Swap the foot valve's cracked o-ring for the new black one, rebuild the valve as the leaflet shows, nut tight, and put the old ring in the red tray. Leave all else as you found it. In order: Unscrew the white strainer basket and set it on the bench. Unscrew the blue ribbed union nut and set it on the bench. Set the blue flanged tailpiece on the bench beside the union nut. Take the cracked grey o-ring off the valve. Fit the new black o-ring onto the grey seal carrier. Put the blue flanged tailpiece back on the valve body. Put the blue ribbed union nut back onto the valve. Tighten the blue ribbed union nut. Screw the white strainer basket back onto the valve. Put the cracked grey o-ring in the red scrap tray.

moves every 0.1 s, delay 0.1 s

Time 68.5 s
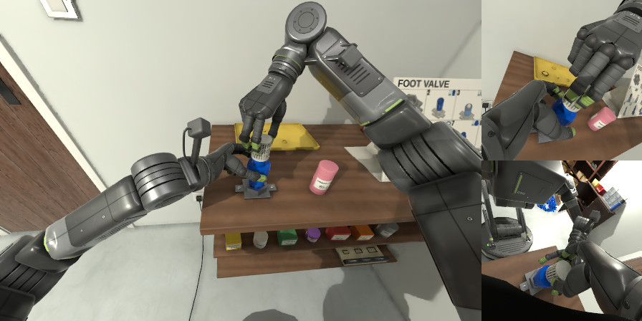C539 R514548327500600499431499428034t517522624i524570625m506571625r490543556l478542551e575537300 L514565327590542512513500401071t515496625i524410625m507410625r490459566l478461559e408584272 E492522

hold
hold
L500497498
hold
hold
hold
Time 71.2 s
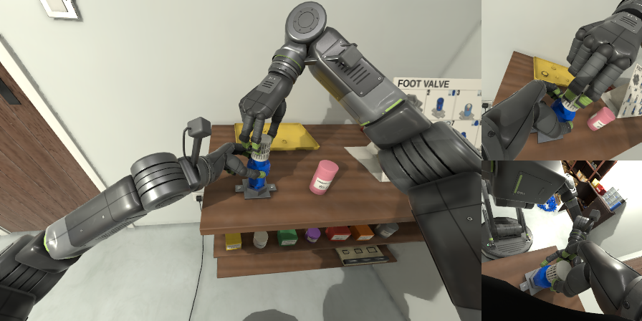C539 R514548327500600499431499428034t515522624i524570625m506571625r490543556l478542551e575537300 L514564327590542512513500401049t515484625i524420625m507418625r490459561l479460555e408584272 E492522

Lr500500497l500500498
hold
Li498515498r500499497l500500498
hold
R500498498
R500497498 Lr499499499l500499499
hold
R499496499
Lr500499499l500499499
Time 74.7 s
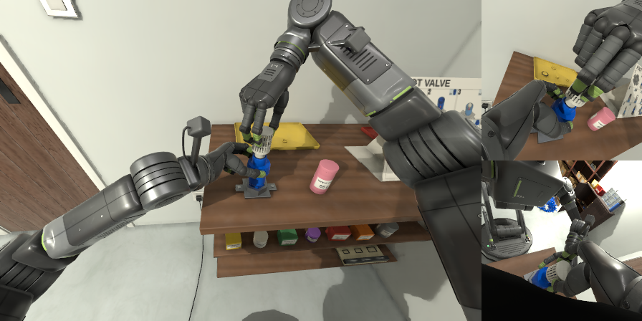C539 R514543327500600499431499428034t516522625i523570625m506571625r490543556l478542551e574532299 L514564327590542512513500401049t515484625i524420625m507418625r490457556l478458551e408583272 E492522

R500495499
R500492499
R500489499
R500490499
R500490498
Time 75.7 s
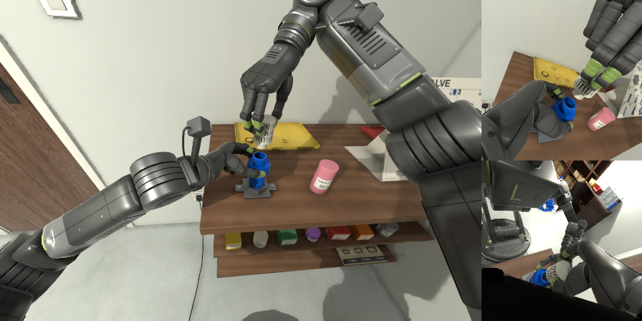C539 R514535326500600499427499432034t516521625i523570625m506571625r490543556l478542551e573527297 L514564327590542512513500401049t516484625i524420625m507418625r490457556l478458551e408584273 E492522

R503493501500517500500e514497495
R504490499501519501500
R504498499500521500500
R504498501500521500500
R503497501500518500500
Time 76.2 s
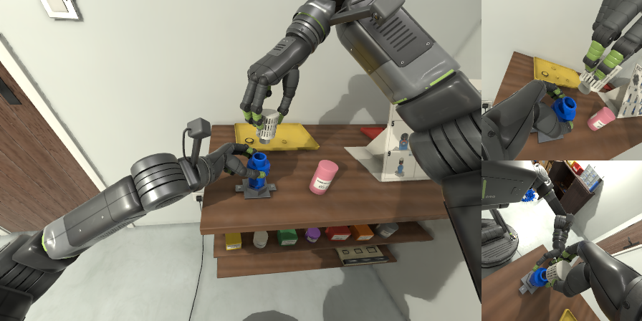C539 R516533327500600499409499459034t516521625i523570625m506571625r490543556l478542551e582527295 L514564327590542512513500401049t516484625i524420625m507418625r490457556l478458551e407583272 E492522

R503498500500516500500
R501498499500510500500
hold
Rt501529491
hold
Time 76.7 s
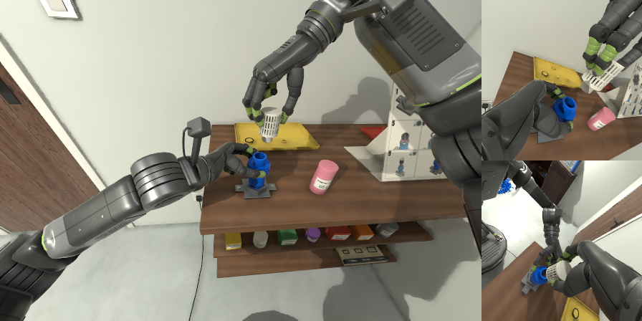C539 R517533327500600499403499476034t516521625i523570625m506571625r490543556l478542551e586527293 L514564327590542512513500401049t516484625i524420625m507418625r490457556l478458551e407583272 E492522

hold
Lt501485498i499508500m500508499
Lt501500500i500501500m500501500
Lt500501500i500499500m500499500
Lt500501500i500498500m500498500
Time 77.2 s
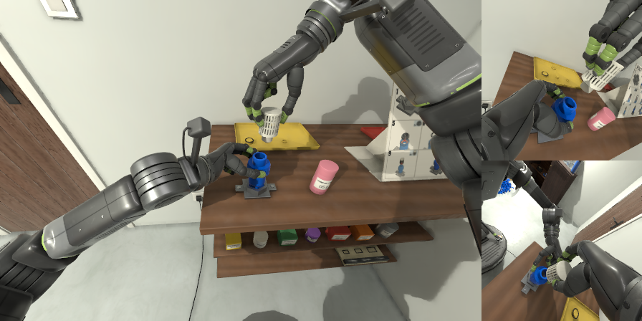C539 R517533327500600499403499476034t514522624i523570625m506571625r490543556l478542551e586527293 L514564327590542512513500401052t516486625i525419626m507418626r490457556l478458551e407583272 E492522

Lt500501500i500498500m500498500
Lt500502500i500497500m500497500
R500499499 Lt500510500i500492500m500492500r500500503l500501503
Lt500514500i499487500m500488500r500501504
Li499491500r500502507l501502506
Lm499496500l500501503
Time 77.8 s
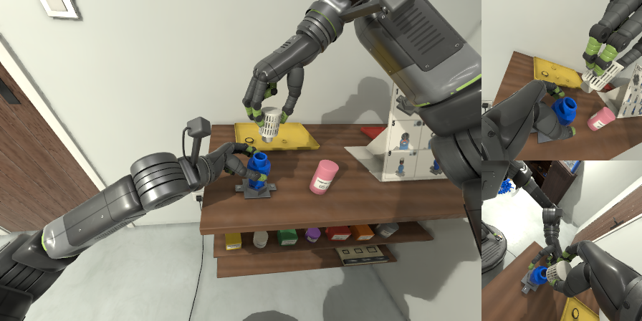C539 R517533328500600499403499476034t514522624i523570625m506571625r490543556l478542551e586527293 L514564327590542512513500401078t516499625i524406626m507405626r490459560l478460554e407583272 E492522

Lm499501500r500500504
Lr500500502l500500502
Lr500500502
hold
Lr500500502l500500502
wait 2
R503499502500503500500 L494496498l501500501
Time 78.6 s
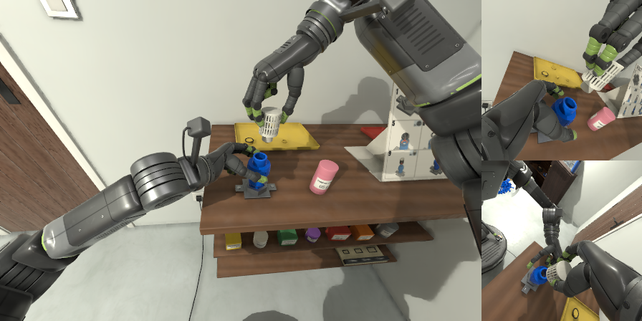C539 R517533328500600499403499476034t514522624i523570625m506571625r490543556l478542551e586527293 L514564327590542512513500401080t516501625i524405626m506406626r490459566l478460559e407583272 E492522

R506499505500505500500 L488494498
R508499507500507500500 L483492498
R509499508500508500500e506498496 L483492497
R511499509500508500500t504529492i499485496 L482491497e485494493
R512499508501509500500e508498496 L481489496
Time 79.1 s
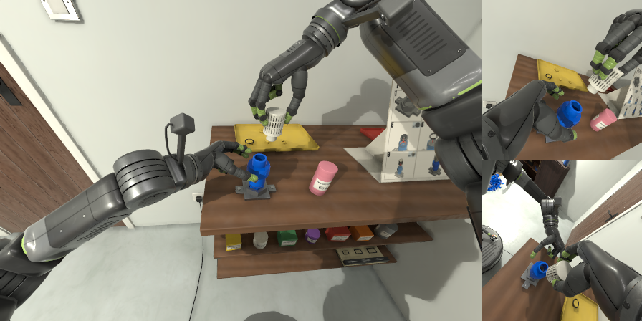C539 R521534332499600499401499487034t515522624i523570625m506571625r490543556l478542551e589528293 L506562327590542512513500401080t516501625i524405626m506406626r490459566l479461560e401582269 E492522

R513503509500510499500 L480494497
R512496509501510500500 L479487498
R513499508500510500500 L479490495500499501500
R514500509500510500500 L478488495499498503500
R514500510500511500500 L476486496498495506500
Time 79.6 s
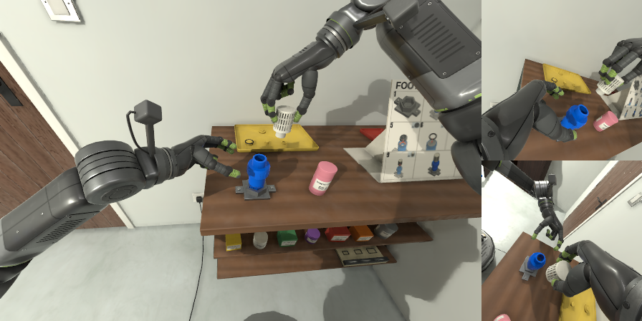C539 R527534337499600499400499505034t515521625i524570625m506571625r490543556l478542551e593528291 L496557325589543513515500401080t516501625i524405626m506406626r490459566l479461560e394578265 E492522

R515500510501512500500 L474485496497493509500
R515501510501512500500 L472483497497491512500
R516501510500512500500 L471483498496490514500
R516501511500512500500 L472483498496490515500
R516500511500512500500 L474485499495490516500
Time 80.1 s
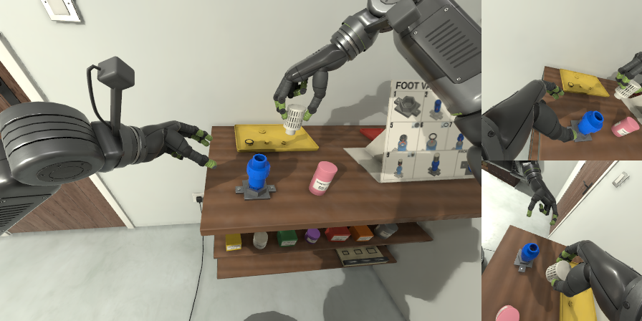C539 R535535343499600499403499525034t515521625i524570625m506571625r490543556l478542551e598529288 L481551325576561522530498405080t516501625i524405626m506406626r490459566l479461560e389564265 E492522

R516500511500513500500 L477487499496492516500
R516500510500513500500e506497495 L480488499496494516500
R516501510501513499500 L482490499496497514500e501477503
R517503510501513499500e507499495 L484490499497500513500t499499500
R518511513500514500500 L484495500497502512500t500496500i500501500m500502499r500500499l500500499e501489504
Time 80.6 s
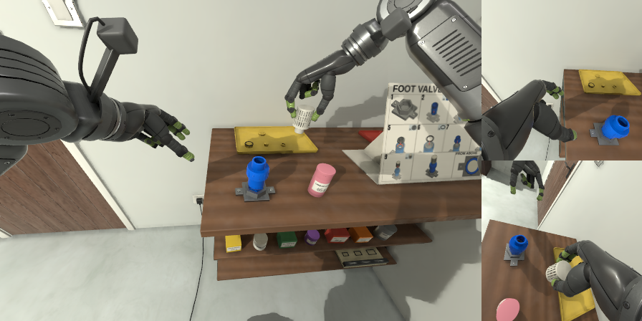C539 R543537349500600499411500546034t515521625i524570625m506571625r490543556l478542551e601530287 L470548325556580523538500407080t515501625i524405626m506406626r490459566l479461560e389552266 E492522

R518506513501514501500e510500493 L485487501499504512500t500499500m500501500r500501500l500501500
R520514511500515500500 L486493499498505512500t500497500i500501500m500502500e501492501
R519510511501515500500 L487489499499506511500t500501500m500499500
R519517510500514499500 L487494498499507511500
R516518510500513499500 L486493500500508511500t500501500i500501500m501500500
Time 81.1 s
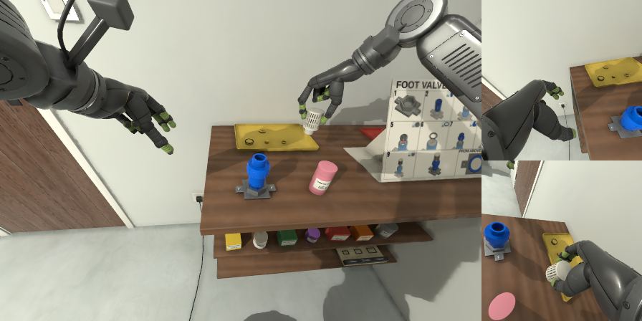C539 R553543355499600500426499567034t515521625i524570625m506571625r490543556l478542551e607532283 L462543324541590516529504404077t515499625i524406626m506407625r490460566l479461560e389545265 E492522

R513518507500511500500e509505494 L487493501500509511500t500496500m500503500r500500499l500499499
R511517505500509500500 L488495500499510510500t500500499m500501500r500499500l500499500
R509515504501507500500 L490494500499511510500t500497500i500501500m500502500
R505517503500505500500 L491496500499512510500t500492500i500505500m500505500r500500497l500500498
R502517502 L492496500500513510500t499500500i500501500m500501500r500501500l500501500
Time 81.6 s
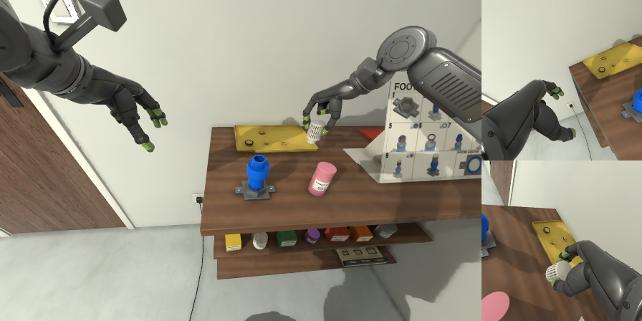C539 R558553359499600500437499578034t515521625i524570625m506571625r490543556l478542551e611536281 L456542325526596509510506401071t515496625i524409626m506410625r490459566l479461559e389543264 E492522

R499516501 L493496500500513509500t500502500i500501500
R498515499 L494496499499513508500r500500502l500500501
R498516498 L496496499499514508500t500501500
R499516498 L497497499499514508500
R499516498 L498498500500514508500i500501500m500501500
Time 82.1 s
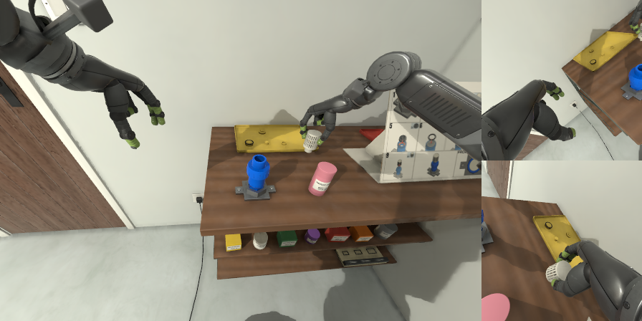C539 R558562359499600500437500578034t515521625i524570625m506571625r490543556l478542551e613540280 L453541325512599503485504401072t515497625i524410626m506410625r490460566l479461559e390541265 E492522

R499516498 L498499500499513507500t500496500m500502500r500500499
R499515499 L499499499499512506500t500499500m500501500
R499513499 L500499499499512506500t500496500i500501500m500502500
R500511499 L500499499499511505500t500501500m500499500
R500507499t504529491i497485496 Lm500499500r500500501
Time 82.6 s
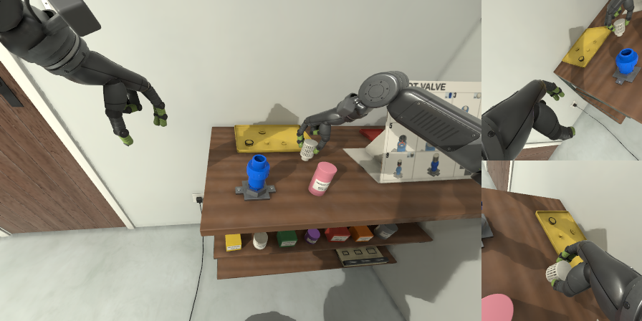C539 R557570359499600500437500578034t515522625i524570625m506571625r490543556l478542551e614543280 L452542325501600499464500407067t515494625i524411626m506411625r490460566l479461559e392540266 E492522

L499499499500502501500m500499500
hold
hold
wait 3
R500499500
R500500500
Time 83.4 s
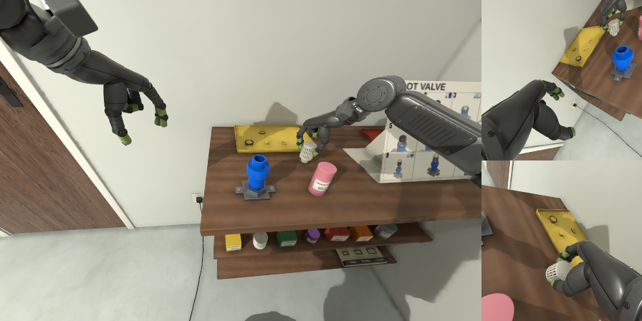C539 R557571359499600500437500578034t516522625i524570625m506571625r490543556l478542551e614544280 L452542325500600499462499407069t515495625i524411626m506410625r490460566l479461559e392540266 E492522

hold
R499500499
R499501499
R500501499
R500501499t502529491
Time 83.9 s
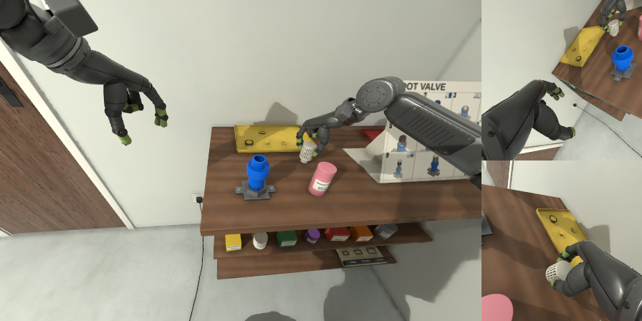C539 R557571359499600500437500578034t516522625i524570625m506571625r490543556l478542551e614544280 L452542325500600499463499407069t515495625i524411626m506410625r490460566l479461559e392540266 E492522

R500501499
hold
R500500498
R500500498
R499501498
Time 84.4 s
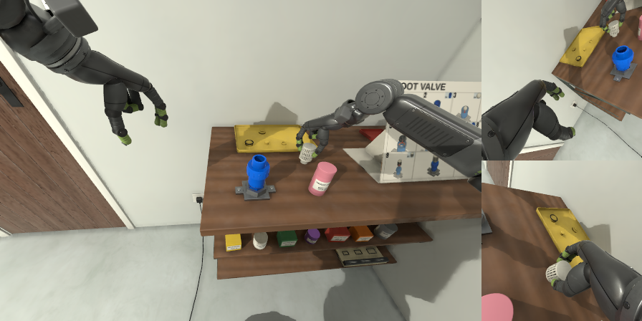C539 R558573359499600500437500578034t516522625i524570625m506571625r490543556l478542551e615545279 L452542325500600499463499407069t515495625i524411626m506410625r490460566l479461559e392540266 E492522

R499501499
R499501500
R500501500
R500501499
R500501498t501529491
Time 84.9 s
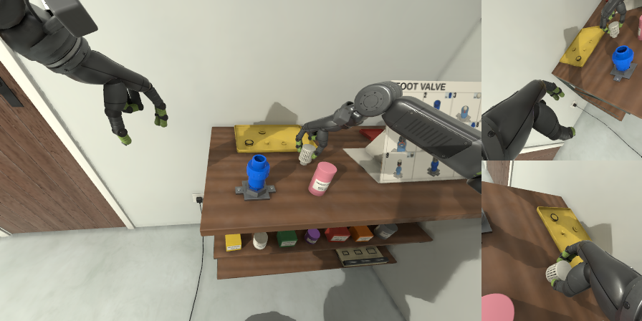C539 R558574359499600500437500578034t516522625i524570625m506571625r490543556l478542551e615545279 L452542325500600499463499407069t515495625i524411626m506410625r490460566l479461559e392540266 E492522

R499501498
hold
R500502499
R500499499
hold
hold
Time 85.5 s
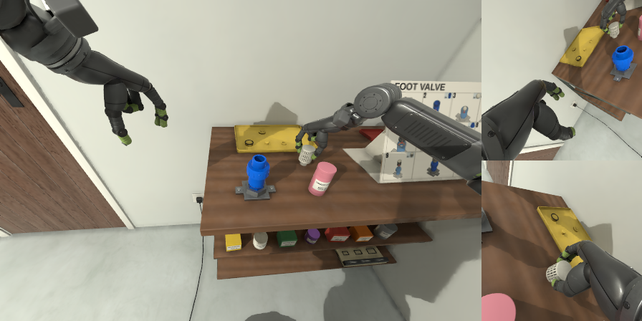C539 R558574359499600500437500578034t515522625i524570625m506571625r490543556l478542551e615545279 L452542325500600499463499407069t515495625i524411626m506410625r490460566l479461559e392540267 E492522

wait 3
Rt501515497i499492498m500493498
Rt501500500i500499500m500499500
Rt500499500i500501500m500501500
Rt500499500i500502500m500502500
Rt500499500i500502500m500502500
hold
Rt500496500i500504500m500504500r500499502l500499501
Rt500497500r500499504l500498504
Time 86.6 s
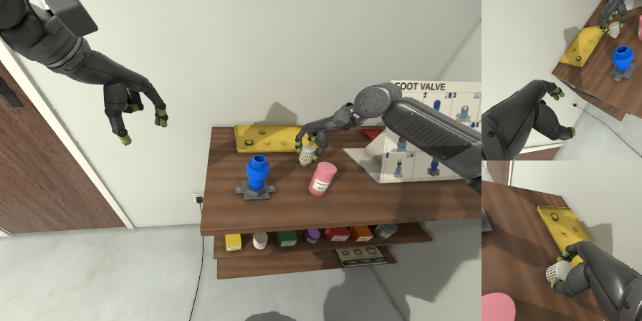C539 R558574359499600500437500578040t515518625i524573625m506574625r490543556l478542551e615545279 L452542325500600499463499407069t515495625i524411626m506410625r490460566l479461559e392540266 E492522

R499498499t500499500m500502500r500499503l501497504
Rr500499506l501499505
Rt500496500i500505500m500504500r500500504
Rt500493500i500508500m500507500r500500504l500500503
Rm500507500r500500502
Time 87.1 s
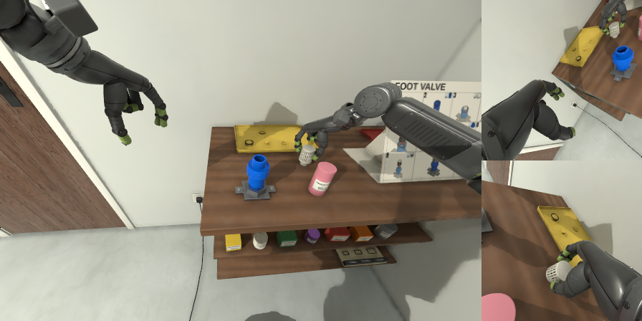C539 R558574359499600500437500578049t515515625i524579625m506579625r490541563l479540557e615545279 L452541325500600499463499407069t515495625i524411626m506410625r490460566l479461559e392540266 E492522

Rr500500502l500500502
hold
Rr500499501
Rr500499501
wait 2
R500492499t500499500i500501500m500501500
R500484500t500498500i500502500m500502500
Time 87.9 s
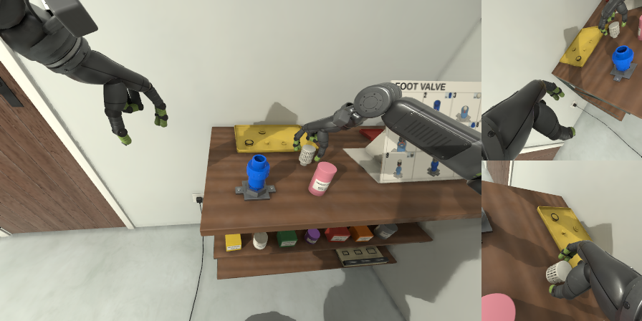C539 R558574359499600500437500578060t515510625i524584625m506584625r490540566l478539559e615545279 L452542325500600499463499407069t515495625i524411626m506410625r490460566l479461559e392540266 E492522

R500478499501500500500
R499478498t500497500i500503500m500503500
R499477498m500502500
R498477498t500497500i500503500m500503500
R495476496500502500500
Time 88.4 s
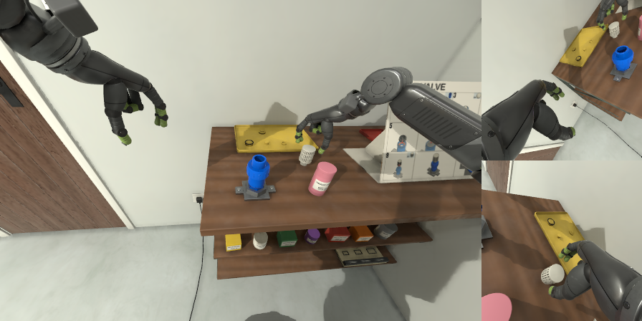C539 R558564359499600500437499578066t515507625i524588625m506587625r490540566l478539559e613541280 L452542325500600499463499407069t515495625i524411626m506410625r490460566l479461559e392540266 E492522

R491477493500504500500t500497500i500502500m500503500
R486475488500507500500
R482476484500510500500t500497500i500502500m500502500e496484500
R478477482500512500500
R475481481500513500500i500502500m500502500
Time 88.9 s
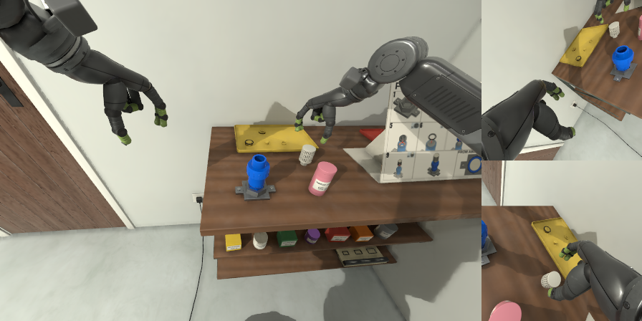C539 R552552354499600501447499585073t515503625i524590626m506591625r490540566l478539559e611534280 L452541324500600499463499407069t515495625i524411626m506410625r490460566l479461559e392540266 E492522

R474484481500513500500m500501500
R474490480500514500500t500499500m500501500
R473494480500515500500
R469496478500517500500i500501500m500501500
R466497476500519499500
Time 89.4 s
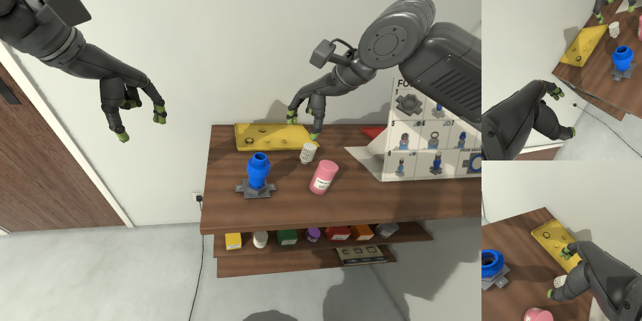C539 R538546344499600501469499595075t515501625i524592626m506592625r490540566l478539559e606527282 L452540324500600499462499407069t515495625i524411626m506410625r490460566l479461559e392539266 E492522

R463497474500519499500t500499500
R464497474500519500500e471478510
R466498476500519500500
R470498478500517500500
R474500481500515500500i500501500m500501500
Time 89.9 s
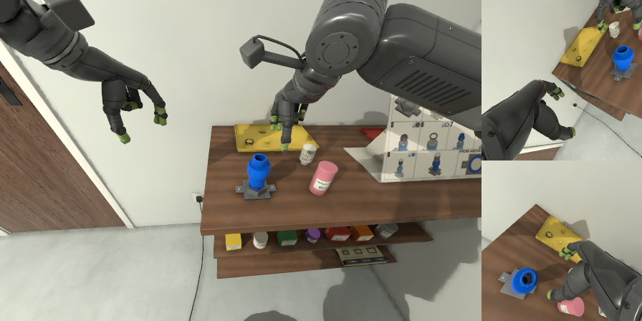C539 R521546332500600502502498600077t515500625i524592626m506593625r490540566l478539559e592518287 L452541324500600499462499407069t515495625i524411626m506410625r490460566l479461559e392540266 E492522

R479499485499512501500
R485499488499509500500
R492499491500506500500
R496501494
R499508498
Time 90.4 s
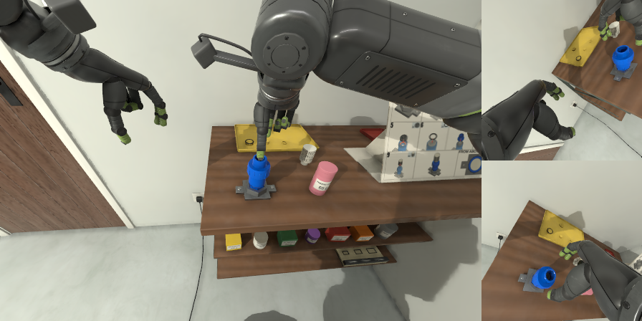C539 R513546326500600501519499598078t515500625i524593626m506593625r490540566l478539559e584515289 L452541324500600499463499407069t515495625i524411626m506410625r490460566l479461559e392540266 E492522

R499515500
R500519501e502507503
R501518500
R501511499
R501504499
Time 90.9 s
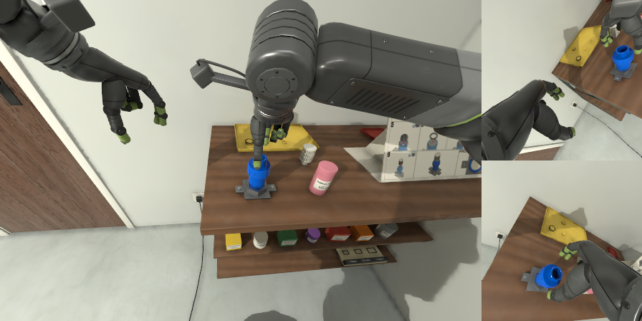C539 R512554326500600501519499598078t515500625i524593626m506593625r490540566l478539559e585517289 L452541324500600499463499407069t515495625i524411626m506410625r490460566l479461559e392540266 E492522

hold
hold
hold
R501502499t500499500m500499500
R501506498t500505500i499497500m500496500r500500499
R501510498t500500499i500499500m500498500r500500501
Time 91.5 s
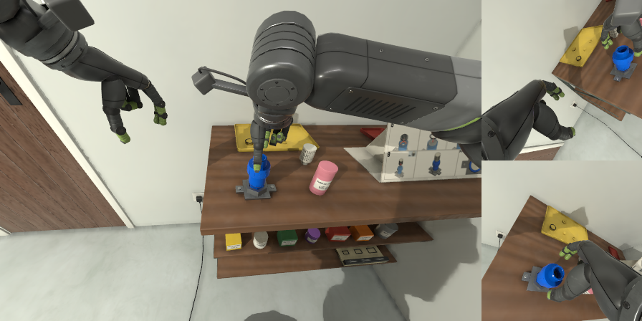C539 R512555326500600501519499598078t515500625i524593626m506593625r490540566l478539559e585518290 L452541324500600499462499407069t515495625i524411626m506410625r490460566l479461559e392540266 E492522

R501512498t500502500i500499500m500498500r500500501
R501513498t500511500i500494500m500493499r500500499l501500499
R501512498t500503500i500497500m500498500r499500500l501500500
R501510499t500507500i500497500m500497500r500500499
R501508500t500497500i500501500m500502501r500500501
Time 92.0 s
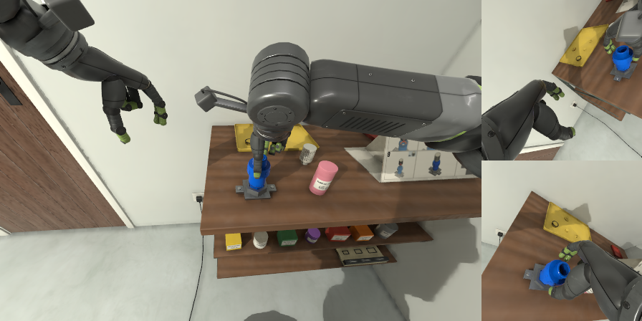C539 R513562325500600501519499598064t515508625i524588626m506587625r490540566l479539559e586521291 L452541324500600499462499407069t515495625i524411626m506410625r490460566l479461559e392540266 E492522

R501505499
hold
hold
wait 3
R501499500
hold
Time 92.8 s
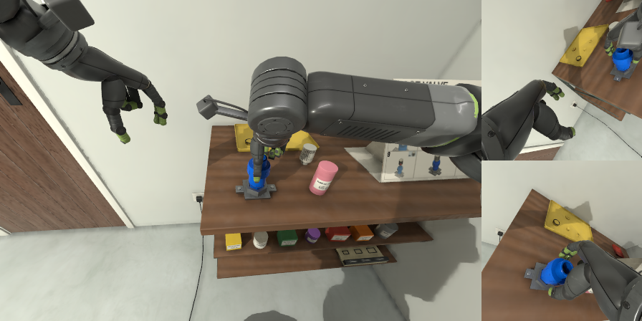C539 R513564326500600501519499598068t515506625i524589626m506588626r490540566l479539559e586522291 L452541324500600499463499407069t515495625i524411626m506410625r490460566l479461559e392540266 E492522

R501499499
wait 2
Rt500503500i500496500m500495500
hold
Ri500496500m500495500
Rt500503500i500496500m500495500
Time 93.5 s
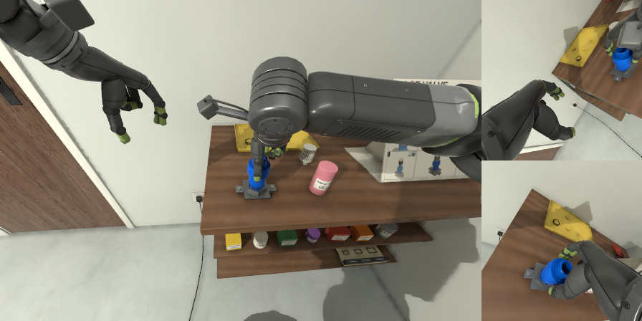C539 R513564326500600501519499598061t515508625i524585626m506584626r490540566l479539559e586522291 L452541324500600499463499407069t515495625i524411626m506410625r490460566l479461559e392540266 E492522

Ri500496500m500495500
Rt500503500i500496500m500495500
Rt500503500i500495500m500499500
Rt500503500i500495500
Rt500499500i500500499m500499500
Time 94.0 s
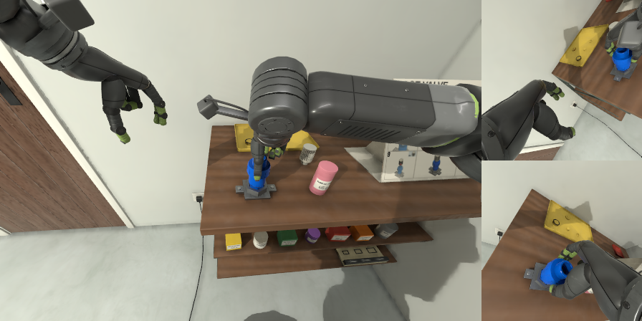C539 R513564326500600501519499598054t515511625i524580626m506580626r490540566l479539559e586522291 L452541324500600499463499407069t515495625i524411626m506410625r490460566l479461559e392540266 E492522

Rt501515498i499493499m500491498r500500498l500500499
Rt502531493i499485497m499484495r500500497l500500497
Rt504543487i498479496m499479493
Ri498479496r500500497
Rt504542487i498476495m500477493r500500497l501500498
Rl501501498
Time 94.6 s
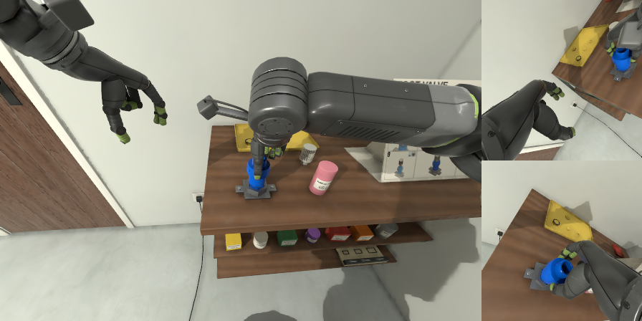C539 R513564326500600501519499598049t515515624i524579625m506578625r490540563l479540556e586522291 L452541324500600499463499407069t515495625i524411626m506410625r490460566l479461559e392540266 E492522

Rr500500497l500501498
Rl500500498
Rt503543486r500501497l500500498
R500499499500499500500
R500498499500498500500
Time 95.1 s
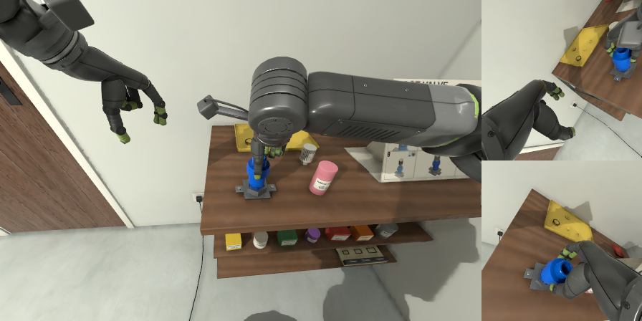C539 R513564326500600501518499598049t515514625i525578625m506577625r490541558l479540553e587522291 L452541324500600499463499407069t515495625i524411626m506410625r490460566l479461559e392540266 E492522

R500498499500496500500t504543486r500501498l500501499
R500498499500495500500
R500498498500494500500
R500497498500494500500t505543486i497477495r499501499l500501499
R500497498500494500500
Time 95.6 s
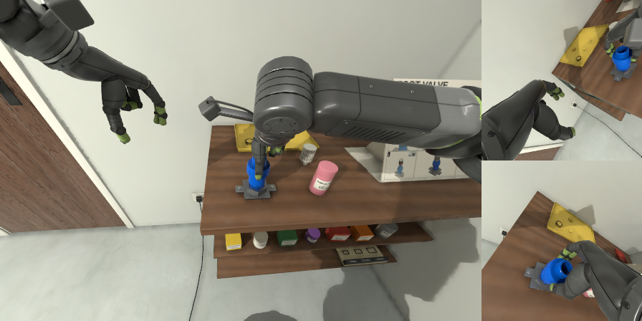C539 R513564325500600501510499599049t516514625i524579625m506577625r490542557l478541552e588523291 L452541324500600499462499407069t515495625i524411626m506410625r490460566l479461559e392540266 E492522

R500498498500494501500
R500498498500494501500e506500497
R499498498500494500500
R499498498500494500500t500542486r500501500
R499498499500495500500
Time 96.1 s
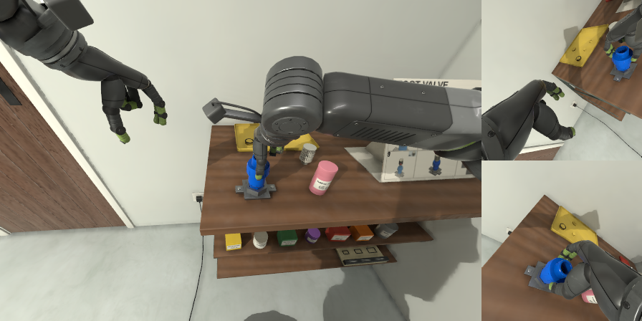C539 R513563325500600501501499600049t518514625i524579625m506577625r490542556l478542551e591523290 L452541324500600499462499407069t515495625i524411626m506410625r490460566l479461559e392539266 E492522

hold
hold
R499499498500498500500
R500498499500496500500
R500498499500494500500
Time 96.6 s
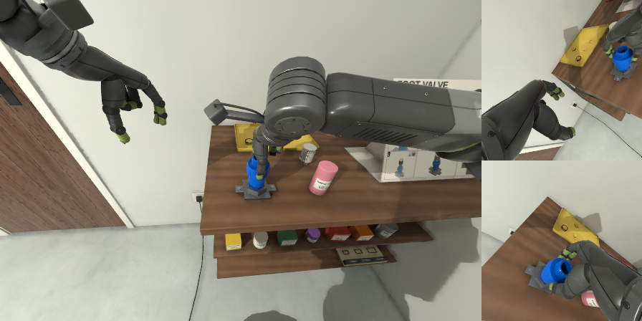C539 R513564325500600501497499600049t517514625i524579625m506577625r490543556l478542551e592523290 L452541324500600499463499407069t515495625i524411626m506410625r490460566l479461559e392539266 E492522

R500498499500494500500
R499498499500493500500t500542486
R499498498500493501500
R499498498500492501500
R499498498500492500500
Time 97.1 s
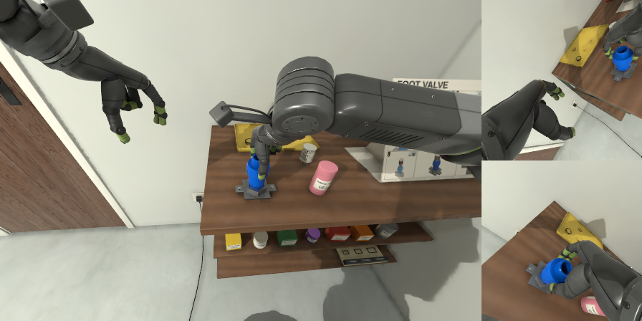C539 R513563325499600501486499599049t515514624i524579625m506577625r490543556l478542551e594525289 L452541324500600499463499407069t515495625i524411626m506410625r490460566l479461559e392539266 E492522

R499498498500493500500
R500498498500493500500
R500498498500494500500
R499499498500495500500
hold
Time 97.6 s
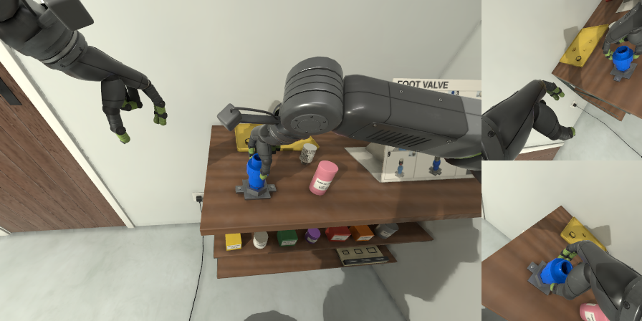C539 R513563325500600501475499597049t514514624i524579625m506578625r490543556l478542551e596527288 L452541324500600499462499407069t515495625i524411626m506410625r490460566l479461559e392539266 E492522

hold
R500498499500496500500
R500498499500492500500
R500499499500490500500
R500499498500489500500
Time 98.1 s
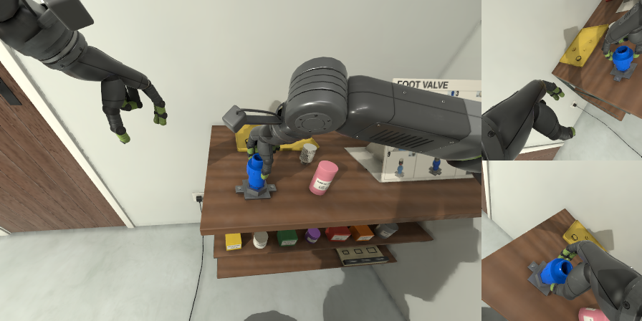C539 R513563326499600501466499594049t514514624i524578625m506577625r490543556l478542551e598528288 L452541324500600499462499407069t515495625i524411626m506410625r490460566l479461559e392539266 E492522

R500498498500488500500e507504497
R500498499500486500500
R500498499500485500500
R500498498500485500500
R500498498500484500500
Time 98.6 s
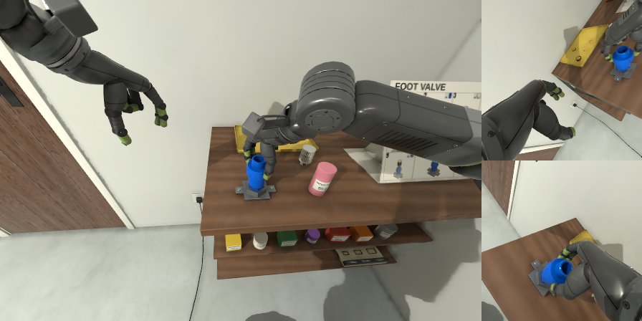C539 R513564326500600501446499584049t514514624i524578625m506577625r490543556l478542551e601532287 L452542325500600499463499407069t515495625i524411626m506410625r490460566l479461559e392540266 E492522

R500498498500483500500
R500498499500483500500
R500497499500483500500
R500498499499482501500
R501498499499481501500t505543487e502506500
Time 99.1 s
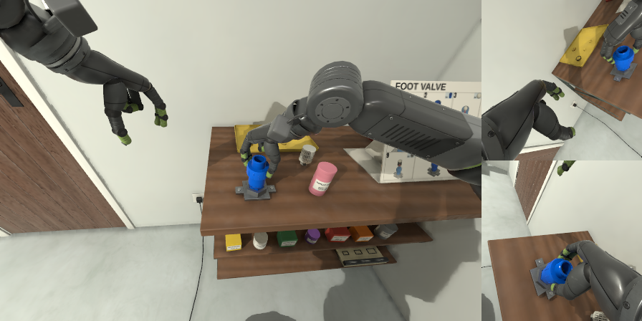C539 R513564326499600500423499564049t513514624i524578625m506577625r490543556l478542551e604536287 L452542325500600499463499407069t515495625i524411626m506410625r490460566l479461559e392540266 E492522

R501498499500481500500
R501498499501481500500
R500498499500480500500
R500498500500480500500
R500498499500480500500
